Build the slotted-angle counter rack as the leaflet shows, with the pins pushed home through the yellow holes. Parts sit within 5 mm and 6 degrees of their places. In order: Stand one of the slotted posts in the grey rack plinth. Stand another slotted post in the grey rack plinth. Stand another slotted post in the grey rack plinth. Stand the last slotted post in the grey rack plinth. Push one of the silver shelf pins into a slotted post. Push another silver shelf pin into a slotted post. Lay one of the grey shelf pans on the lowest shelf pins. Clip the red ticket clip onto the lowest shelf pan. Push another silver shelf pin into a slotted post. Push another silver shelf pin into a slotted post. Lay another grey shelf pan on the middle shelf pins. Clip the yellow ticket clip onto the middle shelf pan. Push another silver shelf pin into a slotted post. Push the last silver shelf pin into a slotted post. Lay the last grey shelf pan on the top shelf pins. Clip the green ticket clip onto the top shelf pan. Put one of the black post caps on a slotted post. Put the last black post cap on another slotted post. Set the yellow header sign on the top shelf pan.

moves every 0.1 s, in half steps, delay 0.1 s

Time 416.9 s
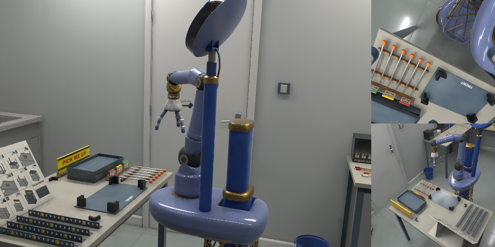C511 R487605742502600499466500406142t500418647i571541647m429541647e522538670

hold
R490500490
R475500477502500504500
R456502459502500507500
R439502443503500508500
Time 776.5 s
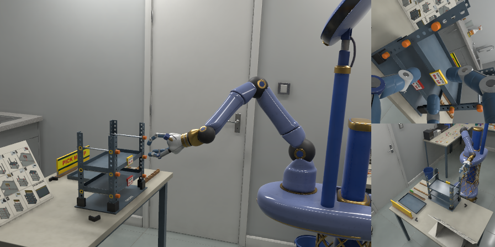C511 R464609656410534527509454589038t500473647i524514647m477514646e578540678

hold
hold
hold
R497498500500498500500
R490492502503492500500
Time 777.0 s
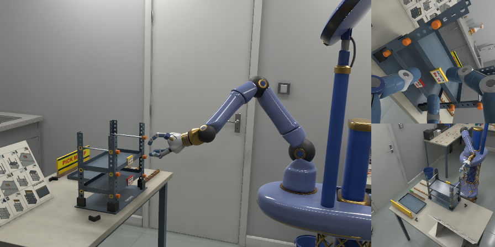C511 R464609656410535527509455589038t500473647i524514647m477514646e578540678

R480482501506486500500
R472472501507480501500
R466464504510472501500
R464458510517466499500
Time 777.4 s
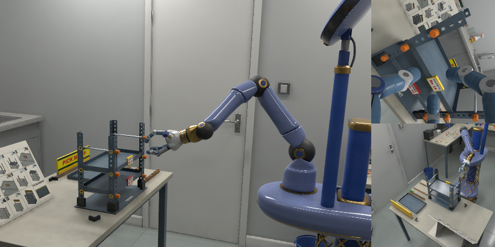C511 R460606656408534520501451587038t500473647i524514647m477514646e579540679

R465450514523462499500e520488511
R471448519530456498500e523486511
R483450527537452496500e526488516
R496454543544452491500
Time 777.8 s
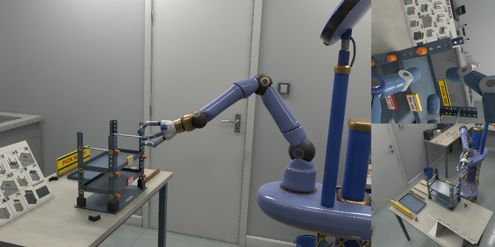C511 R453595657406534496474435571038t500473647i524514647m477514646e585537682

R507468542540454483500
R515484528528456476500
R520500513514462467500e493506510
R529510516509470459500e485510505
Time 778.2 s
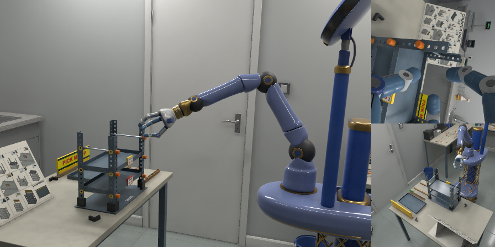C511 R456590663416549475445427540038t500473647i524514647m477514646e587536684

R542514528511478453500e483510501
R557512542514484450500
R567508557515490449500
R571502564517498450500
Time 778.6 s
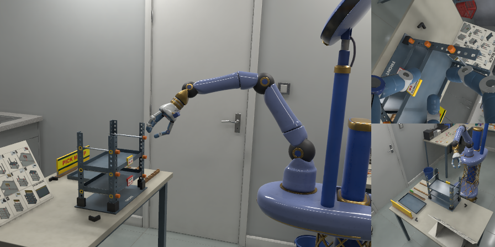C511 R468594671443577471418448523038t500473647i524514647m477514646e584538684

R576496568520504450500
R580488567520508450500
R577482561517512456500
R571478553517514461500
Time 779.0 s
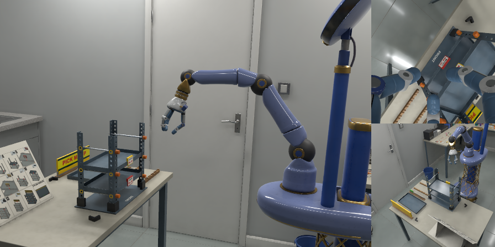C511 R484594685470594482406473520038t500473647i524514647m477514646e582539683

R564474546516514466500
R552476535512512473500
R542482525509510478500
R527488515507506484500
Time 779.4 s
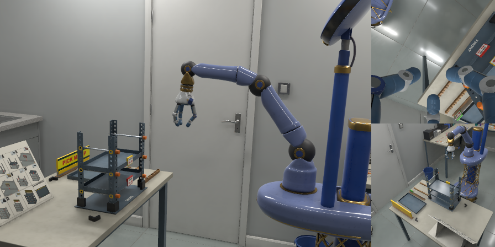C511 R499589696492599494404494528038t500473647i524514647m477514646e581539682

R513494507503504491500
hold
hold
hold
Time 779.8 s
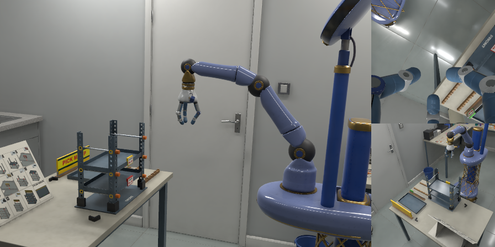C511 R503587698499600497405500531038t500473647i524514647m477514646e580540682

hold
B501500500
B504499500
B508498500
B512497500
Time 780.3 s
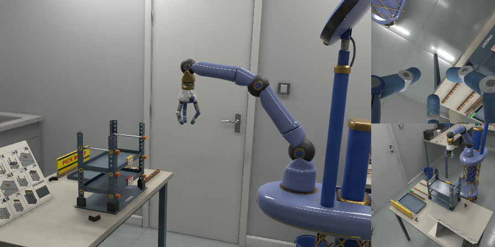C511 R502587698499600497405500531038t500473647i524514647m477514646e578540683

B515496500
B518496500
B522495500
B525494500
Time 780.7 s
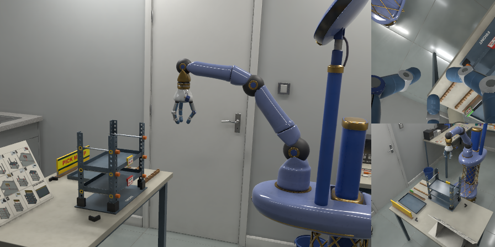C511 R496587702499600497405499531038t500473647i524514647m477514646e571540687

B527493500
B531493500
B533493500
B535492500
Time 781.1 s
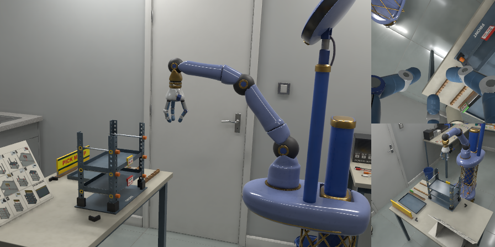C511 R486587708499600497405499531038t500473647i524514647m477514646e563540693

B538491500
B539490500
B541490500
B542490500
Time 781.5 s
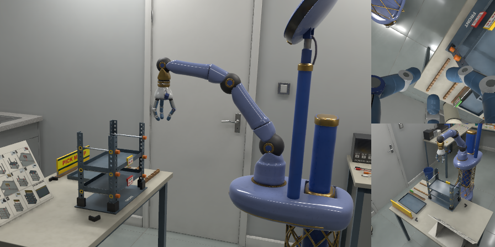C511 R470587719499600497405500531038t500473647i524514647m477514646e545540704

B544490500
B544490500
B544489500
B546489500
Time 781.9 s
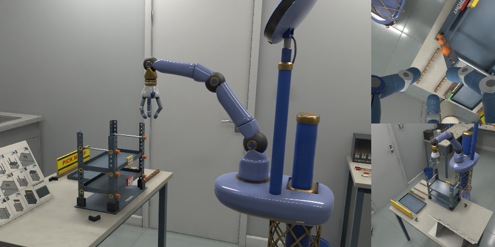C511 R455587728499600497405500531038t500473647i524514647m477514646e532540712

B546489499
B545489499
B543490500
B543490500
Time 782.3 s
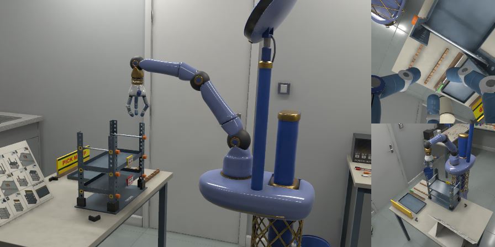C511 R436587741499600497405500531038t500473647i524514647m477514646e511540726

B543490500
B540491500
B540491500
B538491500
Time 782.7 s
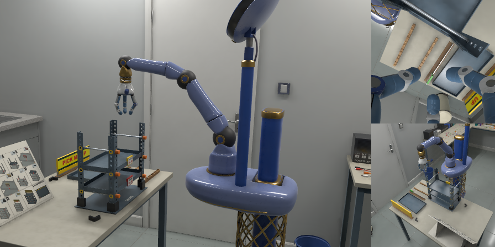C511 R420587750499600497405500531038t500473647i524514647m477514646e495540736

B536491500
B533492500
B529493500
B527493500
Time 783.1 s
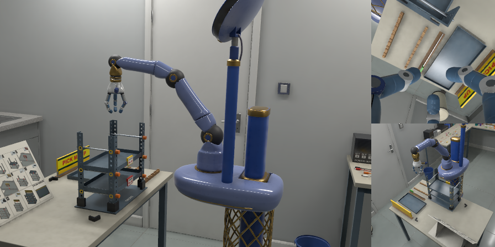C511 R408587758499600497405500531038t500473647i524514647m477514646e485540742

B525494500
B522495500
B518496500
B515496500
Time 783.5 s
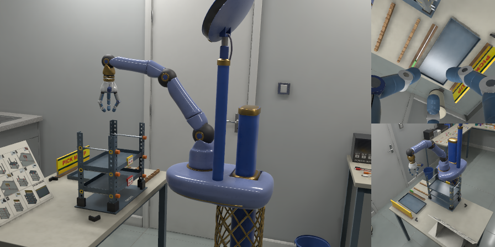C511 R398587764499600497405500531038t500473647i524514647m477514646e475540748

B512497500
B508498500
B505499500
hold
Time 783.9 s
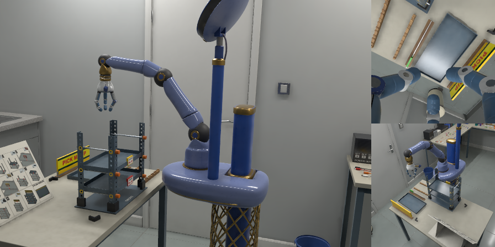C511 R393587767499600497405500531038t500473647i524514647m477514646e470540751

hold
hold
hold
Rt500491502i508504502m492504502
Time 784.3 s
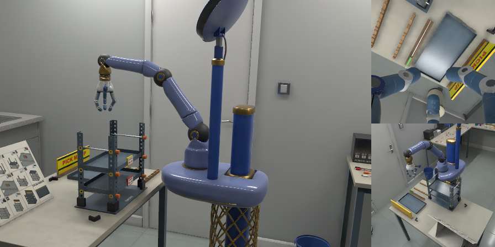C511 R393587767499600497405500531038t500473647i524514647m477514646e470540751

Rt500465503i530517503m470517503
Rt500437493i552530495m446531495
Rt500435483i558533484m442533485
Rt500452479i547527478m453527478
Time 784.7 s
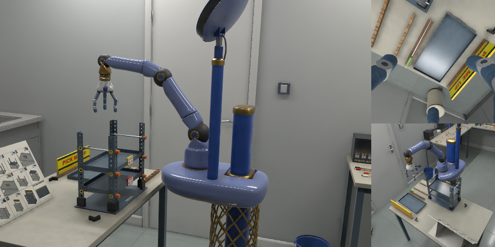C511 R393587767499600497405500531142t500416643i569540646m430540646e470540751

Rt500475484
hold
Rt500493493
Rt500495495
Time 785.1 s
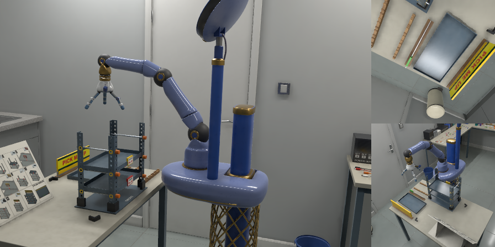C511 R393587767499600497405500531142t500392629i595555629m405555629e470540751

Rt500499497
Rt500501500i499500501m501499501
R494514503t500506505i493496505m507496505
R486532509t500511509i488493508m512493508
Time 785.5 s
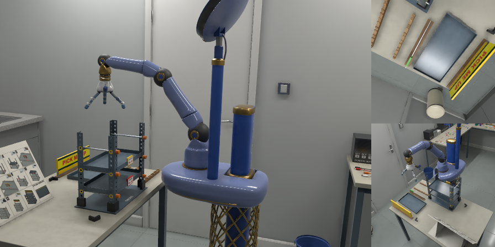C511 R393588767499600497405500531142t500393629i594554630m406554630e470540751

R475556518500502500500t500513511i490494507m511494508
R468576525500504500500t500511509i491495507m510494508
R464586527500504500500t500504502i495497503m506497503
R463588525t500499500i499499501m501499501
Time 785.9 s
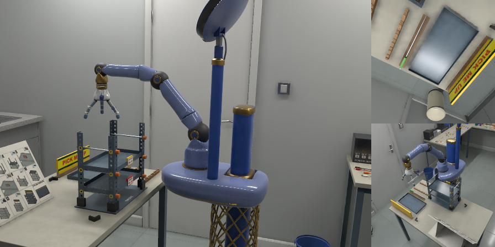C511 R386604772499600497406500533142t500407640i582547639m419547639e464546755

R465590525501502501500t500500499i498499501m501499501
R467592527t500513506i483490508m516491508
R471592525t500501500i500501500m500501500
R474594525t500500501i498499501m503499501
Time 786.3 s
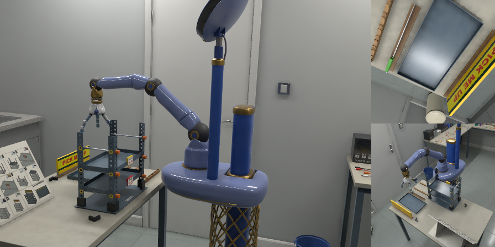C511 R379625778499600497406500534142t500413642i573542643m427542644e456556758

R474592525i506504497m494504497
R472592524
R477596519
R482596516
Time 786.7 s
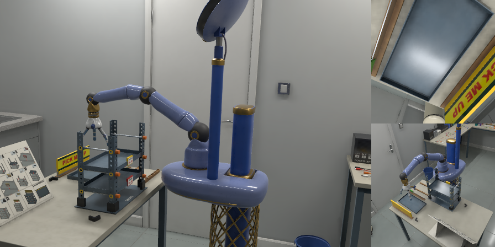C511 R373645782499600497406500534142t500408641i579546641m421546641e449568762

R486596512i501500500m499500500
R493598507
R497584503
R500560500
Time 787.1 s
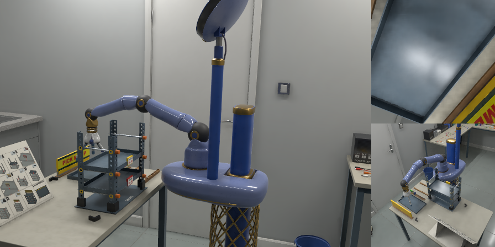C511 R371666784499600497406500534142t500408641i580546641m420546641e445578764

R503538500
hold
R500500500
hold
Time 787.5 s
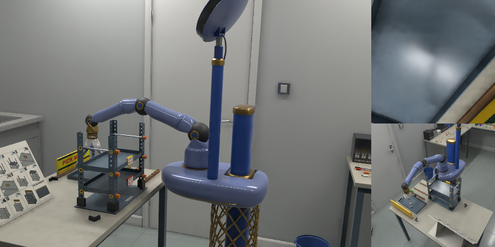C511 R371671784499600497406500534142t500408641i580546641m420546641e445580764

hold
hold
R499508501
R499516501
R499524501
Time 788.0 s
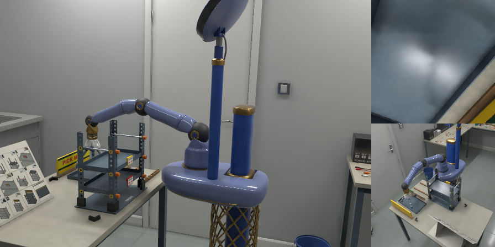C511 R371672784499600497406500534142t500408641i580546641m420546641e445581764

R500526500
R501526499
R500524500
R500516500
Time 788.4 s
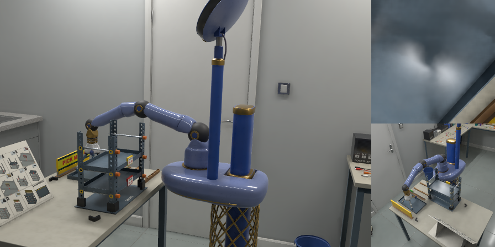C511 R371678784499600497406500534142t500408641i580546641m420546641e443585764

R500508500
R500504500
hold
hold
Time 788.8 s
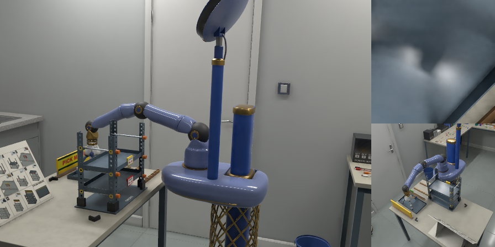C511 R371680784499600497406500534142t500408641i580546641m420546641e443585764

hold
R500502500t500495497i504502497m496502497
R500506500
R500506500t500496497m497502497
hold
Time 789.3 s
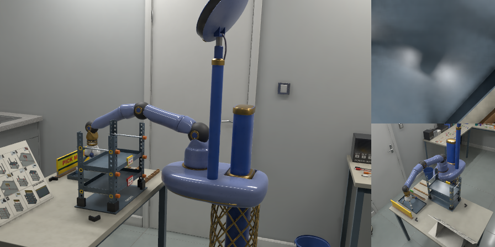C511 R371680784499600497406500534142t500404638i583548638m417548639e443586764

R500500500
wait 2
R500502500t500496496i504503496m496502496
R501504499t500490492i510506493m490506493
Rt500488490i511507491m488507491
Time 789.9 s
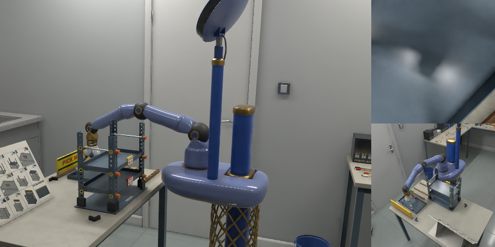C511 R371681784499600497406500534142t500400634i587550635m414550635e443586764

R500500500i509505493m490506492
R499500501t500491492i507505493m492507492
Rt500489492i506506493m493508492
Rt500488491i506507493m493508492
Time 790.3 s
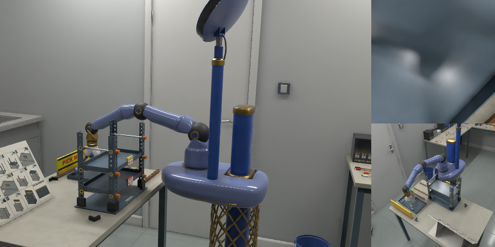C511 R371682784499600497406500534142t500399632i593550632m407551632e443587764

Rt500487489i506508492m493509491
Rt500485488i506509492m493510490
Rt500484486i506509491m493510490
Rt500482485i506510490m493510489
Rt500481484i507511490m493511489
Rt500480482i507512489m493512487
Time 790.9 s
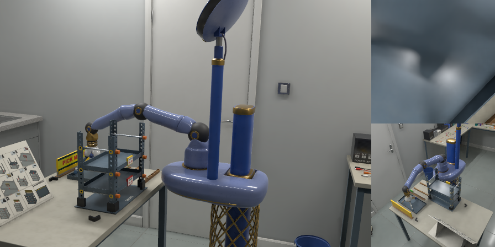C511 R371682784499600497406500534142t500399632i594551631m405551632e443587764

R500496500t500479481m493512487
R500492500t500478479i507513487m493513486
R500488500t500476478m493513485
R501486501t500475477i508514486m493513485
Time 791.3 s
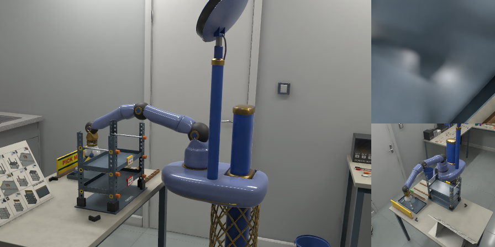C511 R371681784498600497406499534142t500399632i595550632m404551631e443586764

R501484501t500474476i508515485m494514484
R500484500t500474475i508515484m494514483
R501488499t500473473i508516483m494514482
R501490499i508516483m494515481
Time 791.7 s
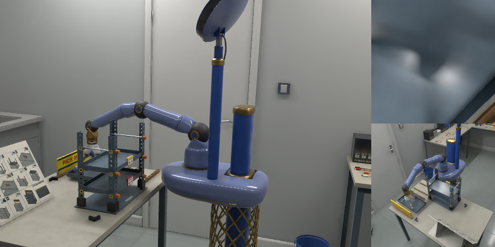C511 R371678784498600498406499534142t500399632i596551631m404551631e443584764

Rt500472471i507516482m494515481
Ri507516482m495515481
Rt500471470i507516481m495516481
Ri506517480m495516481
R500494500t500470470i505516481m495516481
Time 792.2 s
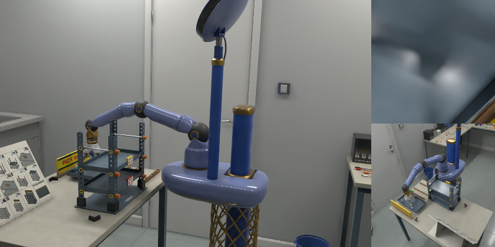C511 R371678784498600498406499534142t500399632i597551630m404551631e444584764

R503478500t500470469i504516481m495517481
R506456500t500469469i504517482m496517481
R507432501t500469468i504517481m496517481
R506416503i503517481m496518481
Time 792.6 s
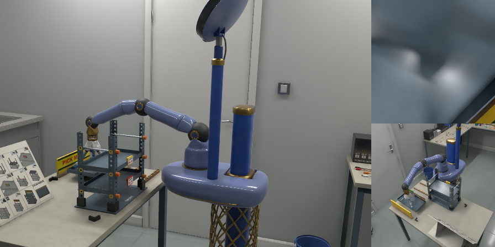C511 R371671784498600498406499534142t500399632i596551630m404551631e444581764

R509408505t500469467i503518481m496518481
R513406507t500469467i503518481m497519481
R519412509t500468466i503518481m497519481
R526416513t500467466i503518481m497519481e529456508
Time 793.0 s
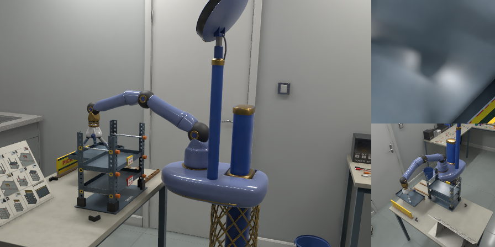C511 R374652786498600498406499534142t500400632i596552630m404552631e449571763

R533418517i502519481m497519480e533454509
R538418521t500467465i502519481m498519480e536456506
R540422521t500466464i502519481m498520480
R540422521i502519481m498520481
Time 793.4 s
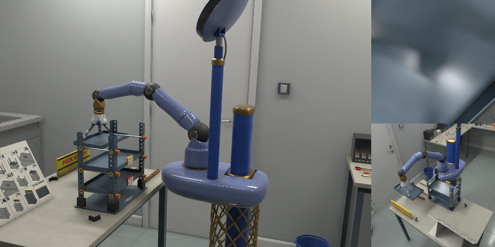C511 R382632790498600498406499534142t500401632i596553630m404553630e458558765

R540420521t500465464i502519481m498520481
R540422518i501519481m498520481
R544420514t500464464i501519482m498519481
R544420508i501519481m498519480
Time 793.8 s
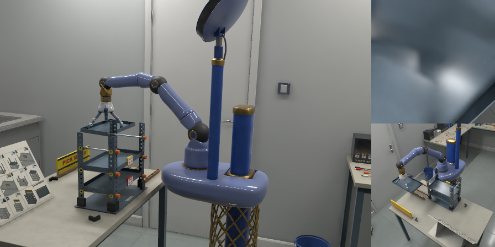C511 R391615794498600497406499534142t500403632i596555629m404554630e466549764

R547418503t500464464i501518482m498519481
R549420497t500464464i501519482m499519481
R551422493i502518481m499519481
R549424488t500463464i502518481m499518481
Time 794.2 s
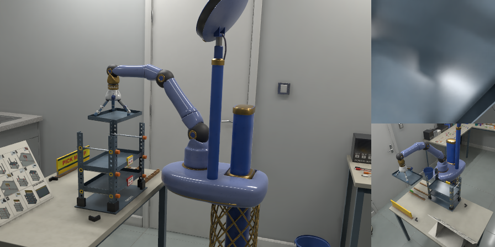C511 R400600795498600498406499534142t500403632i596555629m404555629e472543762

R544432473i502518481m499519481
R538442453t500463464i501518482m498518481
R525460433i502518482m498518481
R511480418t500463464i502518481m498518481
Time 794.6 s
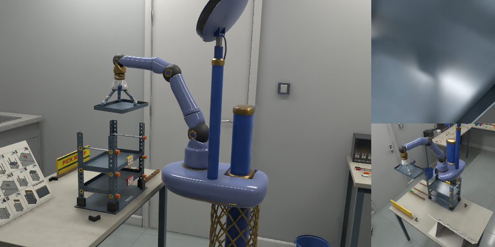C511 R410586785498600498406499534142t500404633i596555629m404555629e483533754

R504494411i502518482m498518481
R503498409498498496500t500463464i502518482m498518481
R503498409i502518481m498518481
R503498409t500463464i502518481m498518481
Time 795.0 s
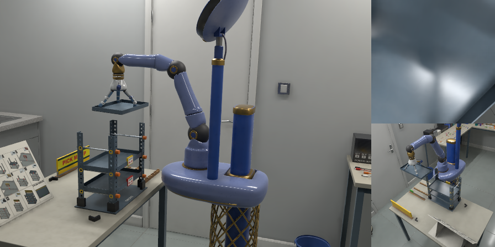C511 R411585765499600498406500534142t500403633i596555629m404555629e488529746

R504498411499498499500i502518481m498518481
R503498409t500463464i502518481m498518481
R501498411i502518481m498518481
R501498411499498499500t500463464i502518481m498518481
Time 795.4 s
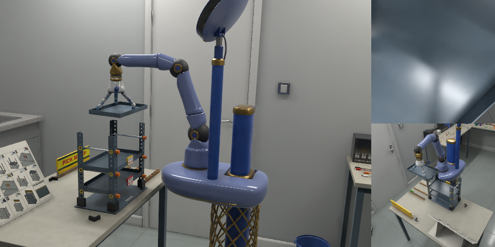C511 R411585745500600498406501533142t500404633i596555629m404555629e491527740

R503498412i502518481m498518481
R503498412497498497500t500463464i502517481m498518481
R503496409i502517481m498518481
R501498411499498499500t500463464i502517481m498518481
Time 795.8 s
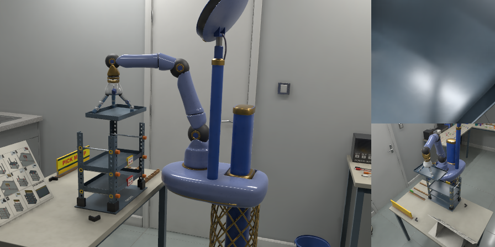C511 R412585728501600497405502532142t500404633i596555629m405555629e491527737

R501502411i502517482m498518481
R501506411t500463464i502517481m498518481
R501514414i502517482m498518481
R500524418t500463464i502517481m498518481
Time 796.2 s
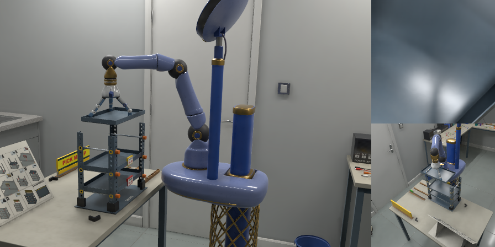C511 R412587708501600497405502532142t500404633i596555629m405556629e489527732

R499528439i502517481m498518481
R502526463t500463464i502517481m498517481
R502516483i502517481m498517481
Rt500463464i502517481m498517481
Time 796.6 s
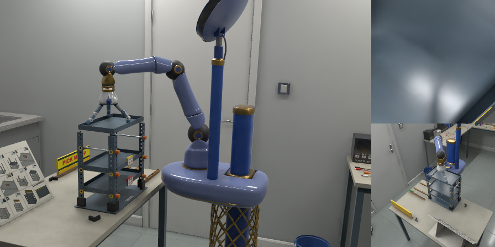C511 R413593696501600497405502532142t500404633i596555629m405555629e486529729

Ri502517481m498517481
Rt500463464i502517481m498517481
Ri502517481m498517481
R500500503499498499500t500463464i502517481m498517481
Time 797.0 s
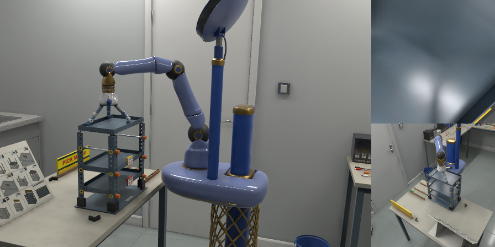C511 R413593696501600497405502531142t500404633i596555629m405555629e486529729

R500502503i502517481m498517481
R499504501500500497500t500463464i502517481m498517481
R500504500i502517481m498517481
R500506500t500463464i502517481m498517481
